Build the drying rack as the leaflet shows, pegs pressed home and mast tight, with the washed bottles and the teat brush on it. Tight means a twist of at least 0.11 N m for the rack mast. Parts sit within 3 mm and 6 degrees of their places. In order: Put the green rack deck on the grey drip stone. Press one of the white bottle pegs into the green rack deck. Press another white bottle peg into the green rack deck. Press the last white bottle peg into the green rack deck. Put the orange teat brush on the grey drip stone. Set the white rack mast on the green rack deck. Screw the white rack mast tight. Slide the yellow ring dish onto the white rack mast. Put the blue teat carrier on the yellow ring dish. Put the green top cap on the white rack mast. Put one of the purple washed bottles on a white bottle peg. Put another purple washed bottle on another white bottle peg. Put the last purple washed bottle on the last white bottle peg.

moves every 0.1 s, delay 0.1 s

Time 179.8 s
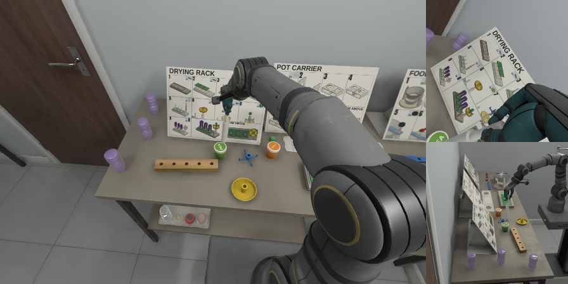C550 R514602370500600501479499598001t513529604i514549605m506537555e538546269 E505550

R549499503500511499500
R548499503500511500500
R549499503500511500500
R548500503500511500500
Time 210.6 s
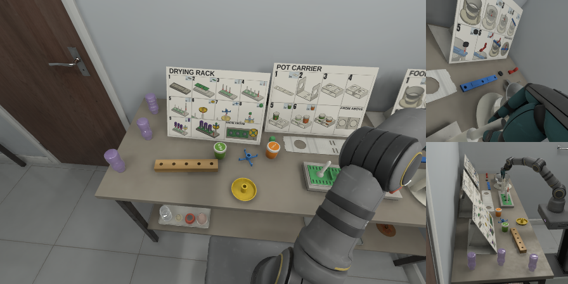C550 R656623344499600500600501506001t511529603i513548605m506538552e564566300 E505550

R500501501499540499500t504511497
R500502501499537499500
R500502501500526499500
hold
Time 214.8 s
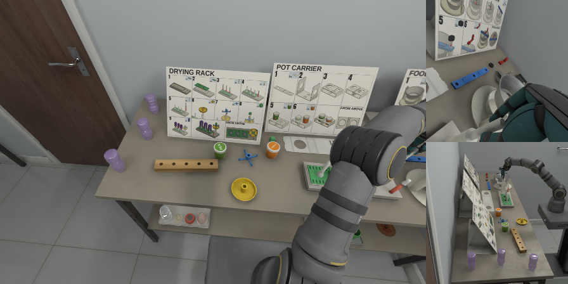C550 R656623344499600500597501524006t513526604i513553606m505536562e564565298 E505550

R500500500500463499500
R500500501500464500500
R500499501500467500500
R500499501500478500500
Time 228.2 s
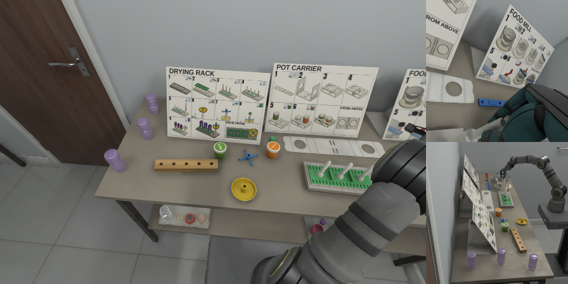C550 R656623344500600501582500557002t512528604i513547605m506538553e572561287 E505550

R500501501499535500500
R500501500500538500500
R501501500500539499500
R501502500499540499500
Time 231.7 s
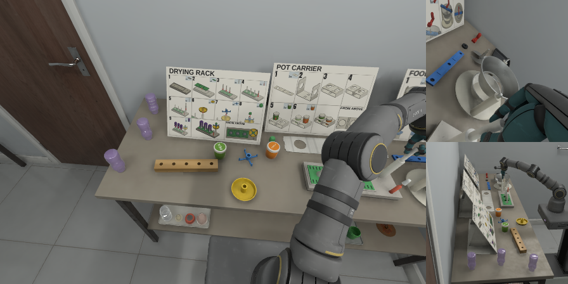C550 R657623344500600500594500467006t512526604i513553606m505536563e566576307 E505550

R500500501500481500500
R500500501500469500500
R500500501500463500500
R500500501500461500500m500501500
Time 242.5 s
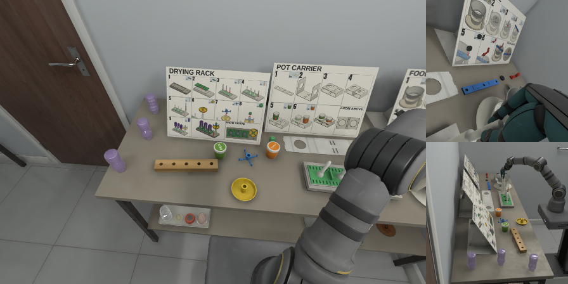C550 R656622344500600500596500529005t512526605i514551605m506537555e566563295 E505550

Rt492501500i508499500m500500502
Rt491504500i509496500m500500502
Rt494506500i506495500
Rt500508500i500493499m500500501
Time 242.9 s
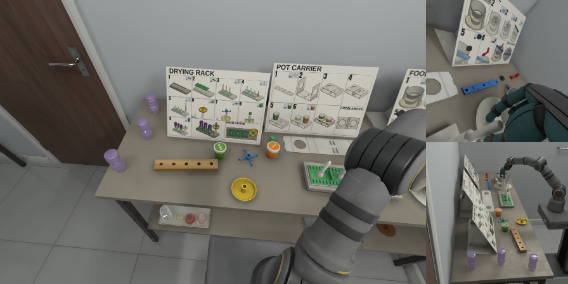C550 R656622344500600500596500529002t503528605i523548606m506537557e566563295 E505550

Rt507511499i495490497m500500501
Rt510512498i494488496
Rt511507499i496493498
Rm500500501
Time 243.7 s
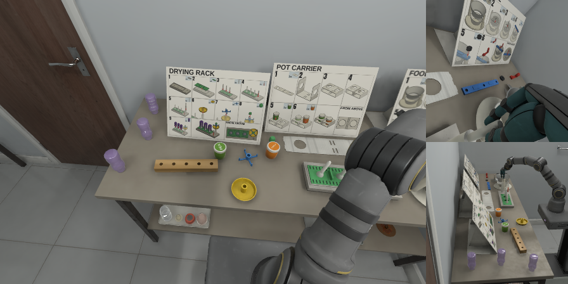C550 R656622344500600500596500529000t507530605i517546606m506537559e566563295 E505550

hold
Rt509513496i499490496
hold
Rt504499500i498502500
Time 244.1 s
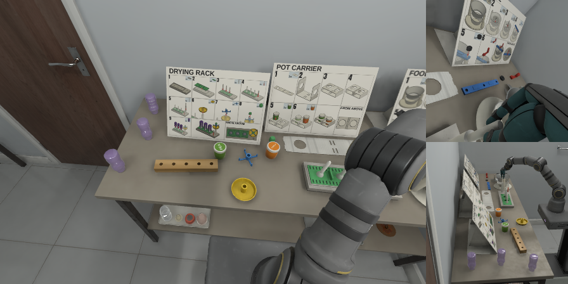C550 R656622344500600500596500529001t510528605i514547606m506537559e566563295 E505550

Rt504496500i499505500
Ri500505500
Rt499498500i503503500
Rt493500500i507500500
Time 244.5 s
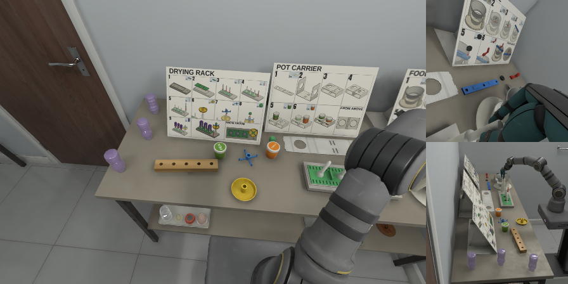C550 R656622344500600500596500529006t513525605i513551606m506537559e566563295 E505550

Rt490503500i509497500
Rt491505500i508495500
Rt497507499i503494499
Rt504510499i497491498
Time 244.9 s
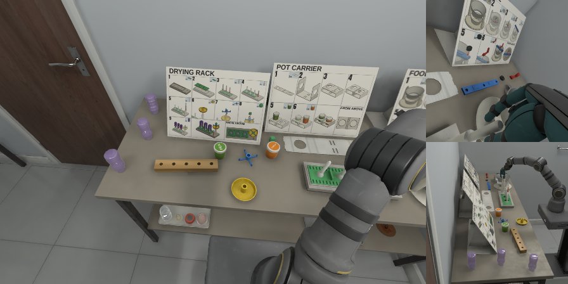C550 R656622344500600500596500529001t503529605i524547606m506537559e566563295 E505550

Rt509512498i494488496
Rt511507499i495492498
hold
Rt510507498i497493497
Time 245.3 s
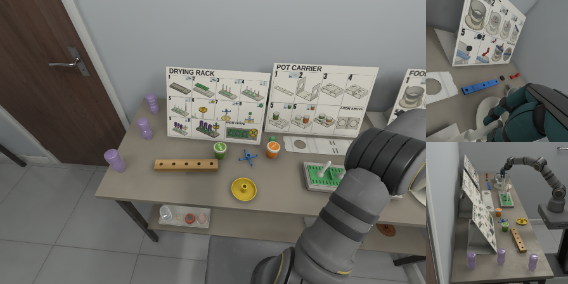C550 R656622344500600500596500529000t506531605i519545606m506537559e566563295 E505550

hold
Rt510510497i498492496
Ri498491496
Rt510511496i498490496
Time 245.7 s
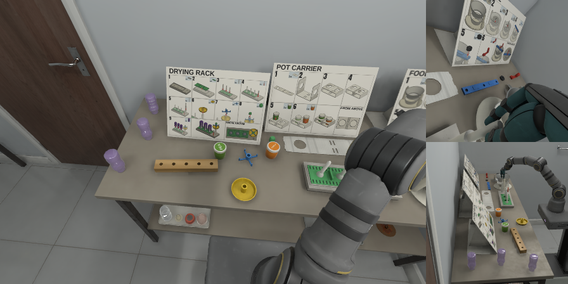C550 R656622344500600500596500529000t507530605i518546606m506537559e566563295 E505550

Rt509512496i498490496
hold
Rt505500500i498502500
Rt505497500i498504500
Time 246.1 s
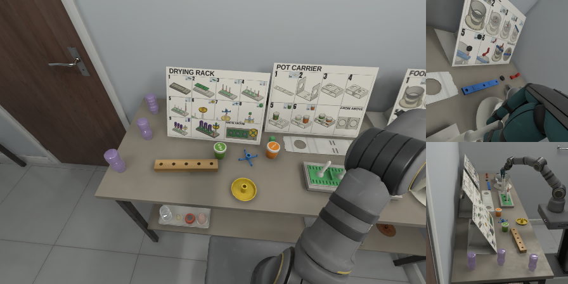C550 R656622344500600500596500529001t509528605i514547606m506537559e566563295 E505550

Rt504496500i498505500
Rt501497500i501504500
Rt495499500i505502500
Rt491502500i509498500
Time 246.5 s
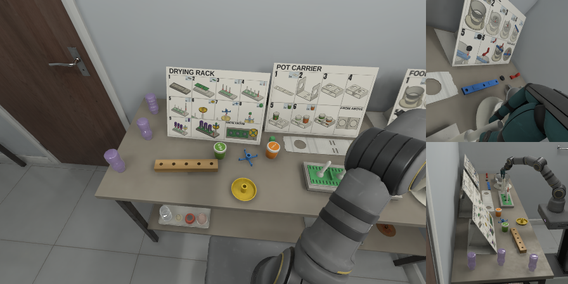C550 R656622344500600500596500529007t513525605i514552606m506537559e566563295 E505550

Rt490505500i509495500
Rt494506499i505494499
Rt501508499i499492498
Rt508511498i495489497
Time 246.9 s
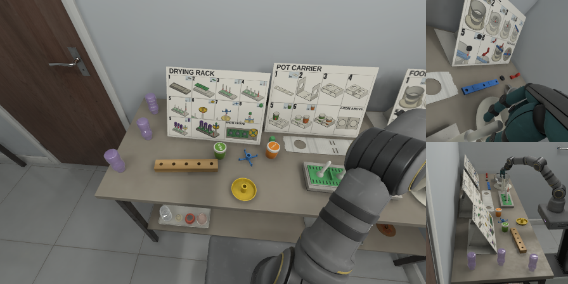C550 R656622344500600500596500529000t503529605i523547605m506537559e566563295 E505550

Rt510511498i495489496
R500500501t510507499i496493498
Rt510507499
Rt510508498i497493497
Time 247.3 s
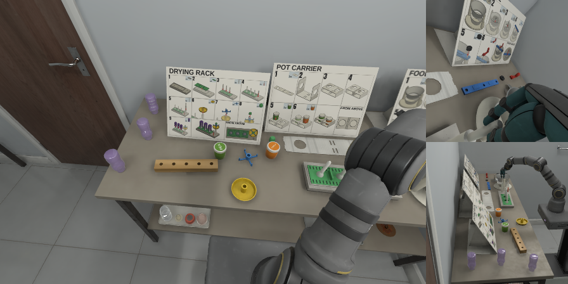C550 R656622344500600500596500529000t505532605i520544605m506537559e566563295 E505550

hold
Rt510510497i497491496
hold
Rt511511496
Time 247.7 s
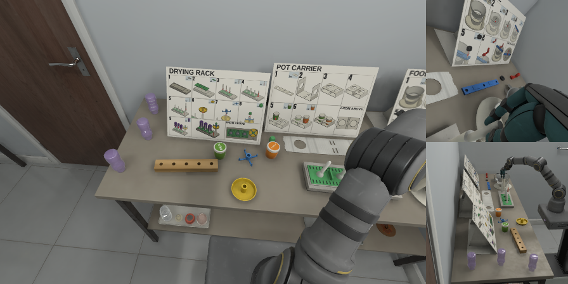C550 R656622344500600500596500529000t506530605i517546606m506537559e566563295 E505550

hold
hold
Rt505499500i498503500
Rt504496500i498506500
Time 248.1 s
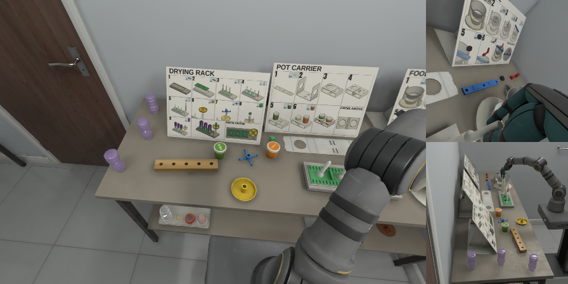C550 R656622344500600500596500529002t510528605i514547606m506537559e566563295 E505550

hold
R500500500t498498500i503503500
Rt492501500i507500500
Rt490504500i510496500
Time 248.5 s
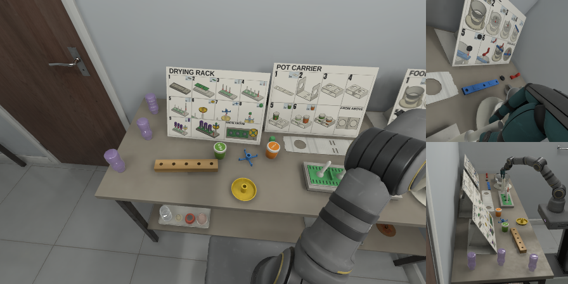C550 R656622344500600500596500529007t510525605i516552606m506537559e566563295 E505550

Rt492506500i507495500
Rt499507499i502493499
Rt506510499i497490498
Rt510511498i495488496
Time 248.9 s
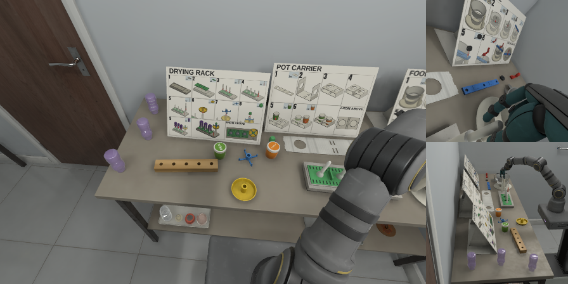C550 R656622344500600500596500529000t504531605i523546605m506537559e566563295 E505550

Rt511507499i496492497
Ri496493497
Rt510507498
Rt510508497i496492496
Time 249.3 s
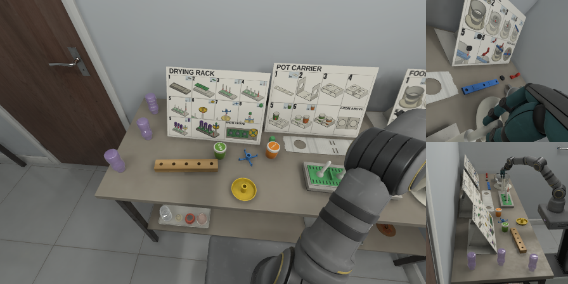C550 R656622344500600500596500529000t506531605i520544605m506537559e566563295 E505550

Rt510510497
Rt510511497
Rt510512496i498491496
Ri498490496
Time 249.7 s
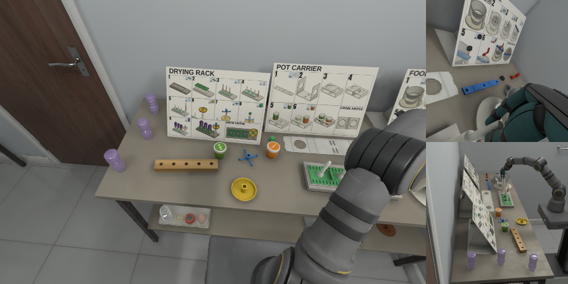C550 R656622344500600500596500529000t507530605i517546605m506537559e566563295 E505550

hold
Rt505500500i498502500
Rt504497500i499504500
Rt503496500i499505500
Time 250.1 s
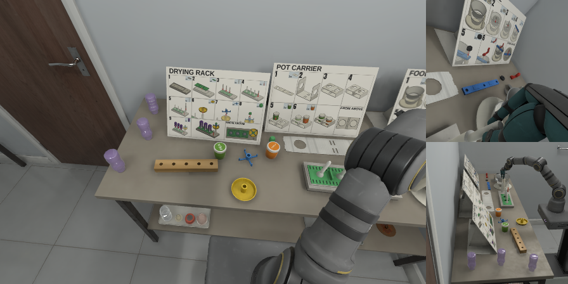C550 R656622344500600500596500529004t512527605i513549606m506537559e566563295 E505550

R500500500t499497500i502504500
Rt494500500i506501500
Rt490503500i509498500
Rt491505500i509495500
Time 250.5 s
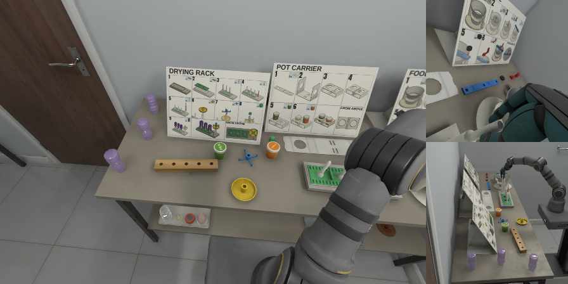C550 R656622344500600500596500529006t507525605i519552606m506537559e566563295 E505550

Rt496506499i504494499
Rt503509499i498491498
Rt509511498i495489497
Rt510511498i495489497
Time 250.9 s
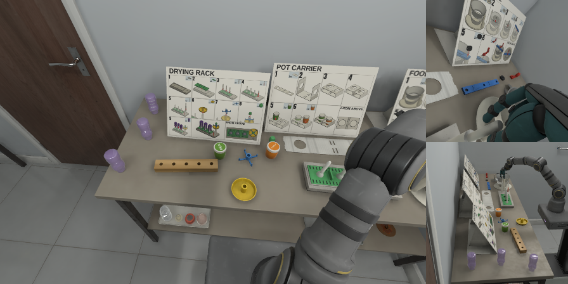C550 R656622344500600500596500529000t505532605i521544605m506537559e566563295 E505550

Rt510507499i496493498
Ri497493497
Rt510508498i497492496
Rt510509497
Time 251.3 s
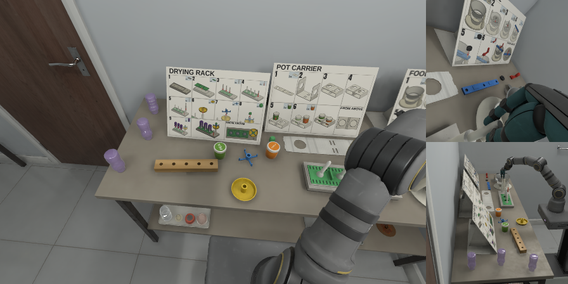C550 R656622344500600500596500529000t506531605i519545606m506537559e566563295 E505550

Rt510510497i497491496
Rt510511496
Ri498490496
hold
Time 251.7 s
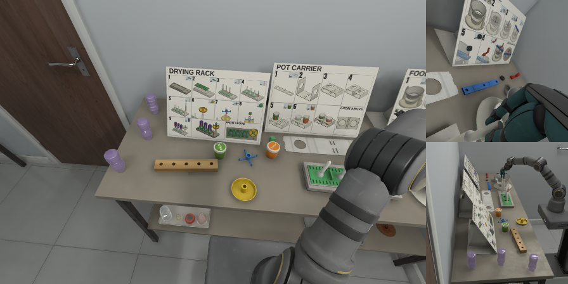C550 R656622344500600500596500529000t508529605i516546606m506537559e566563295 E505550

Rt509513496
Rt505498500i498504500
Rt505496500i498506500
Rt503496500i499505500
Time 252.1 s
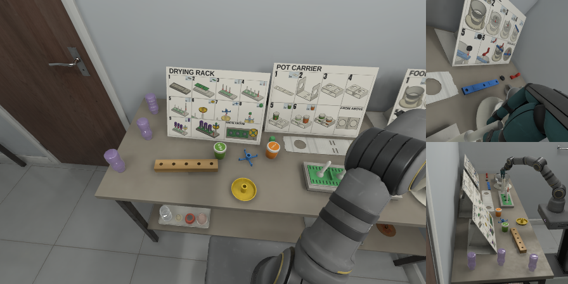C550 R656622344500600500596500529003t511527605i514549606m506537559e566563295 E505550

Rt497498500i504503500
Rt492501500i508499500
Rt490505500i510496500
Rt493506500i506494500
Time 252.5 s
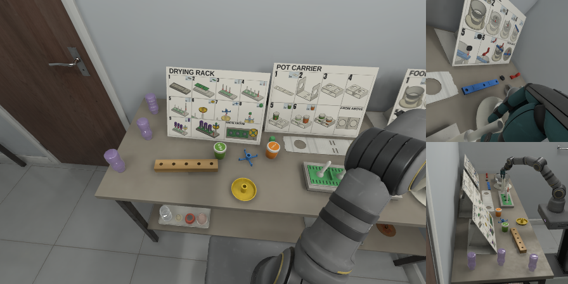C550 R656622344500600500596500529005t506526605i521551606m506537559e566563295 E505550

Rt500508500i501493499
Rt507510499i496490497
Rt510512498i494488496
R500500501t510507498i495492497
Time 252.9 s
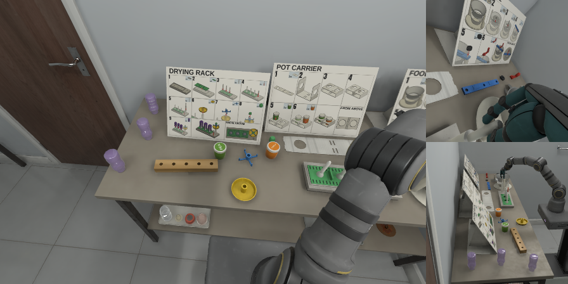C550 R656622344500600500596500529000t505532605i522544605m506537559e566563295 E505550

Ri496493497
Rt510507498
Rt510509498
Rt510510497i498492496
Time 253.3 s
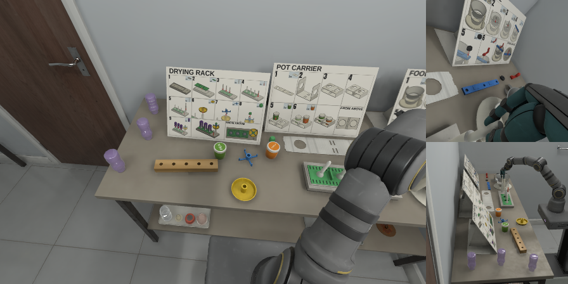C550 R656622344500600500596500529000t506530605i518545605m506537559e566563295 E505550

Rt510511496
Ri497491496
Rt510512496i498490496
hold
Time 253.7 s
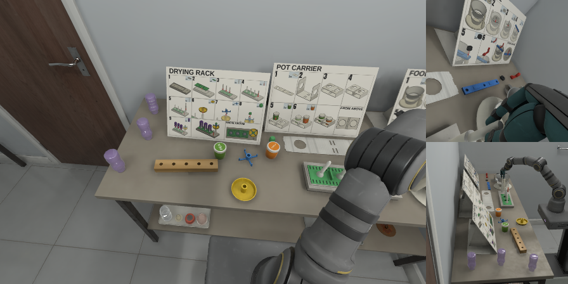C550 R656622344500600500596500529000t508529605i515546605m506537559e566563295 E505550

Rt505500500i499502500
Rt504497500i500505500
Rt503496500i500505500
Rt498498500i502503500
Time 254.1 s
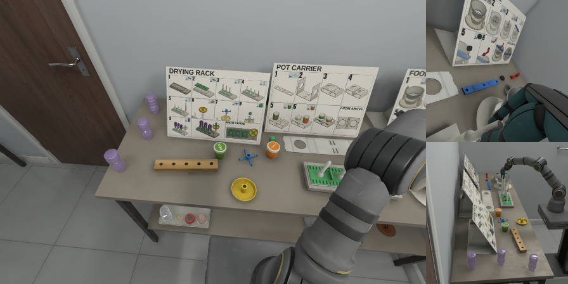C550 R656622344500600500596500529006t513525605i513551605m506537559e566563295 E505550

R500500500t493500500i506501500
Rt490504500i509497500
Rt491505500i509495500
Rt497507499i503494499
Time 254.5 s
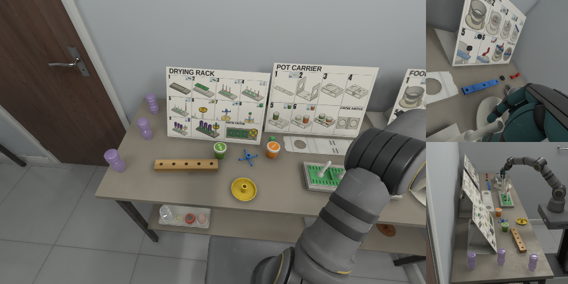C550 R656622344500600500596500529003t504527605i522549606m506537559e566563295 E505550

Rt504509499i497491498
Rt510512498i494488497
Rt511507499i495492498
Rt510507499
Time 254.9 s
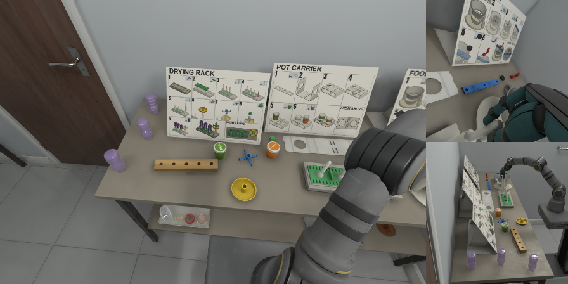C550 R656622344500600500596500529000t505532605i520544606m506537559e566563295 E505550

Rt510507498
Rt510509498
Rt510510497i498492496
Ri498491496
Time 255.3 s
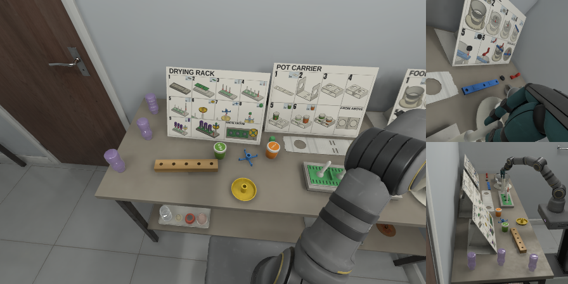C550 R656622344500600500596500529000t506530605i518545606m506537559e566563295 E505550

Rt510511496
Rt510512496i498490496
hold
Rt506500500i497502500
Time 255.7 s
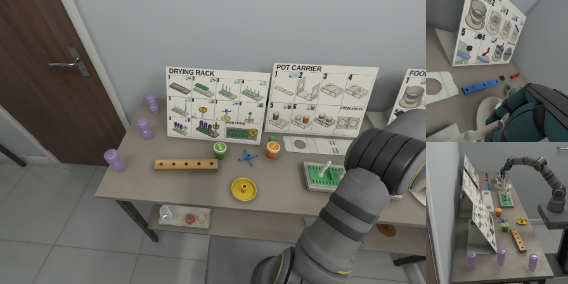C550 R656622344500600500596500529001t508528605i514547606m506537559e566563295 E505550

Rt505498500i499504500
Rt504496500i499505500
Rt501497500i501504500
Rt495499500i505502500
